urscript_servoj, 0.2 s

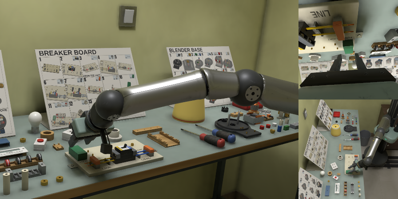R joints -17 72 -5 33 -42 61 -98, 845 80 61, 46 -53 -71, 76 65 0, 41. Torso joints 446. Camera 601 1122 500, 5 -96 -27, -99 -7 9
servoj([-0.2995, 1.2589, -0.0815, 0.5813, -0.7329, 1.0589, -1.7045])
rq_move(160)
set_torso([0.446])

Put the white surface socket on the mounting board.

servoj([-0.2995, 1.2591, -0.0812, 0.5803, -0.7325, 1.0606, -1.7048])
